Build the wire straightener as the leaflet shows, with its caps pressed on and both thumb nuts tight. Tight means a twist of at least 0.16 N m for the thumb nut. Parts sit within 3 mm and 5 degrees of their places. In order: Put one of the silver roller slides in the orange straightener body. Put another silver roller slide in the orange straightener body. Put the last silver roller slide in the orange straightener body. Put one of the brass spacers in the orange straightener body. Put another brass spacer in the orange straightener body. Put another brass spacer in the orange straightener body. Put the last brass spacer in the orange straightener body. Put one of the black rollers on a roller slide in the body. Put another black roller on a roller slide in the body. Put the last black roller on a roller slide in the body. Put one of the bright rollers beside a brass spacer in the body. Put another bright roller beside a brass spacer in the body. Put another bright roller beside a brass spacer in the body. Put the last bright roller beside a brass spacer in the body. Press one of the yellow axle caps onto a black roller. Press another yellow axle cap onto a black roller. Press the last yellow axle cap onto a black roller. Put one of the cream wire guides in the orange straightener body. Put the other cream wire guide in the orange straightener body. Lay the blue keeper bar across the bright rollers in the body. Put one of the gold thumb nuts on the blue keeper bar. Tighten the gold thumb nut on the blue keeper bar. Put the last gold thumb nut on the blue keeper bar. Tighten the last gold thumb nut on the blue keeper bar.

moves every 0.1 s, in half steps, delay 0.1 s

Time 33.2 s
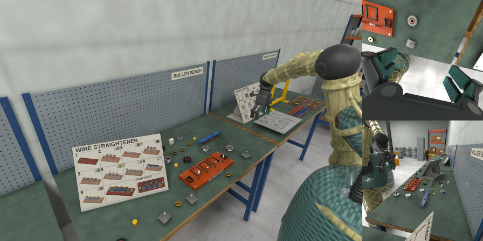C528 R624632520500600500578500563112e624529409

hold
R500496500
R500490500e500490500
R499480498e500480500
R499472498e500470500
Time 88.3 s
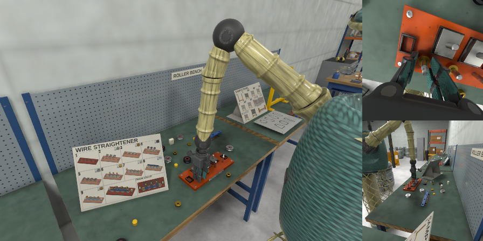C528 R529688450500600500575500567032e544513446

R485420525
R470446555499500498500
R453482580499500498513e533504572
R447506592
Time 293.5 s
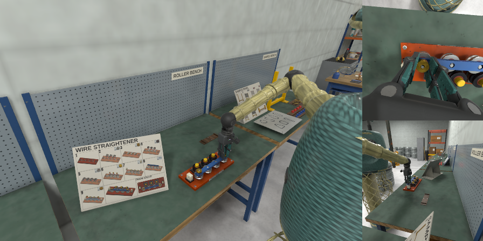C528 R567679487500600499408500460026e669577534

R502498499502600499500
R502498499502598499500
R501498497502598499500e497506499
R501498497503598498500
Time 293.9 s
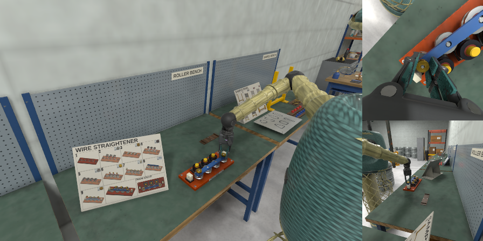C528 R567679487499600499406499534026e670578534

R502498499502600499500
R502498499502600499500
R502498499501598497500
R502498499500598500500e504508499
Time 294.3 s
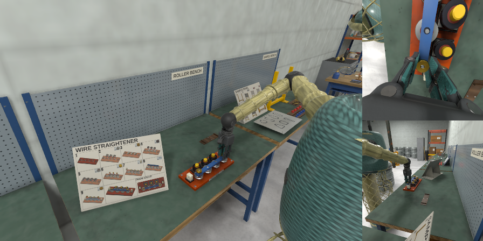C528 R567679487500600500455500589026e670579534

R501498497500600500500
R502498499500600500500
R501498497502598499500
R501498497502598499500e503510501
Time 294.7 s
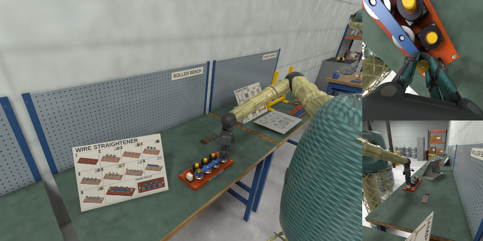C528 R567679488500600500528500596026e670580534

R501498497500600500500
R503498498500600500500
R501498497502600499500
R501498497502600499500
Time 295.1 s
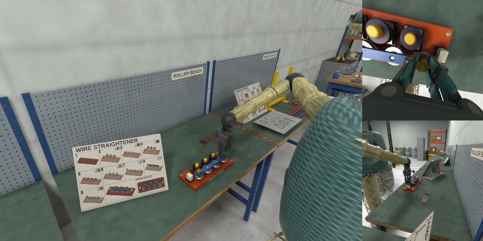C528 R567679487500600500586500552027e671581534

R502498499500602500490
R501498497500600500500
R501498497500590500500e503506501
R502498499500576500500
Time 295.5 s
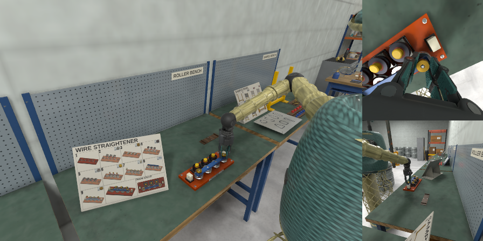C528 R567679488500600500598500482027e670581534

R501498497500562500500
R501498497502548499500
R501498497500526500500
hold
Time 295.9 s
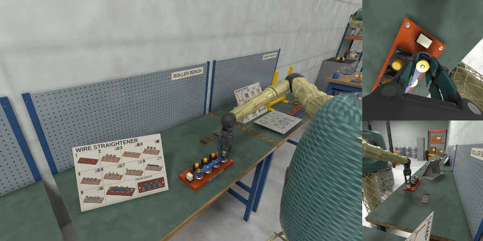C528 R567679487500600500584500445027e671582534

hold
R502500499501516497500
R502500499501528497500
R501498497500522500500
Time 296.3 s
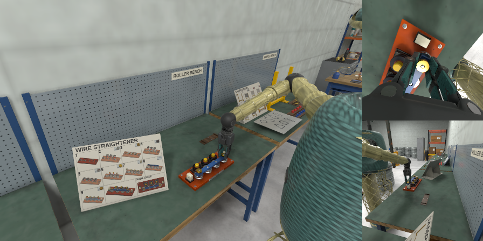C528 R567679488500600500578500438026e671582534

hold
hold
R501498497500502500510
R501498497500502500508
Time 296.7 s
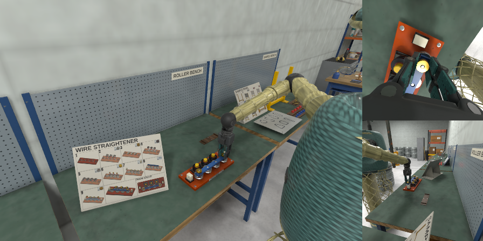C528 R567679488500600500574500433026e671582534

hold
R500500500
hold
hold
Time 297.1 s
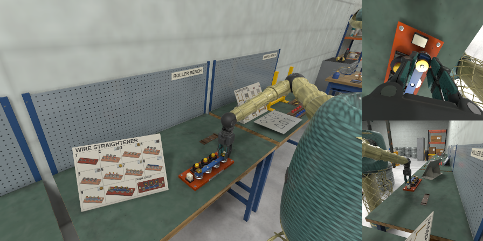C528 R567679487500600500574500432034e671582534

hold
R501474497
R499450498500496500500
R498436497500478500500
R498432494500456500500e517494496
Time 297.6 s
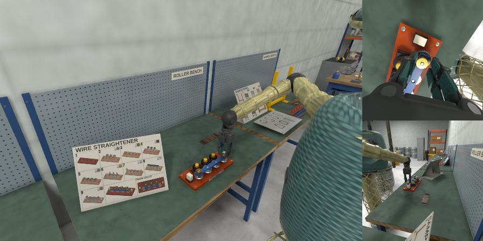C528 R567674487500600500575500433034e673581533

R498432489499438498500e511492498
R497436485499428498540e504488499
R494436480500422500540e496484501
R493436476500422500540e491484501
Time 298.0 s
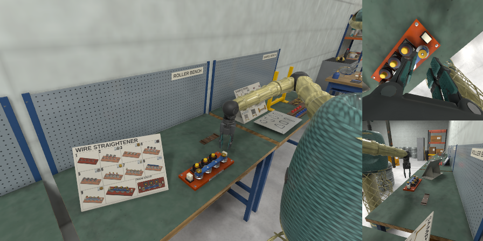C528 R567659486500600500596500470035e676579532

R493438476499424498540
R494442477499428498538
R495454482500444500500
R498470487500462500500
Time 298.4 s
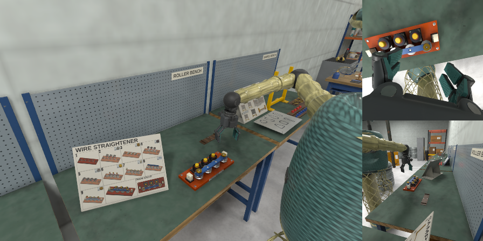C528 R566646481500600500596500528106e674575533

R500484493499482498500
R499496498499496498500
R497500499500500500500
R499500498
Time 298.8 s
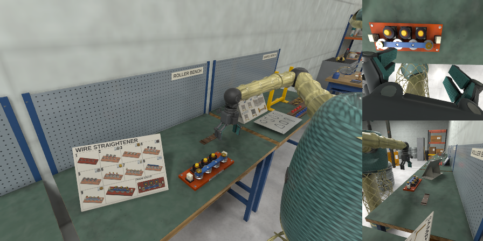C528 R566642479500600500590500544112e673573533

hold
hold
hold
hold
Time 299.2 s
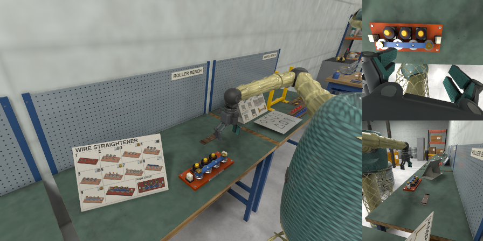C528 R566642479500600500590500544112e673573533

hold
hold
hold
hold
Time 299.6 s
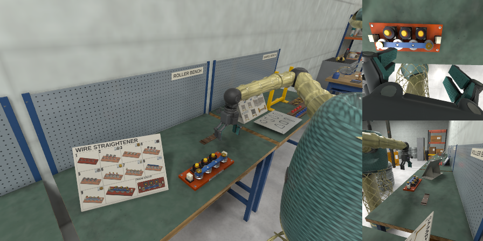C528 R566642479500600500590500544112e673573533

hold
hold
hold
hold
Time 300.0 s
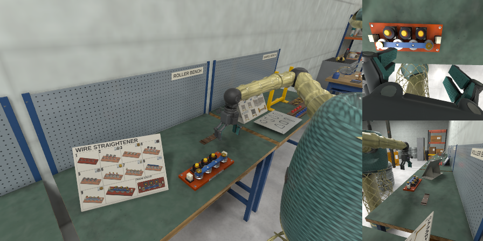C528 R566642479500600500590500544112e673573533

done
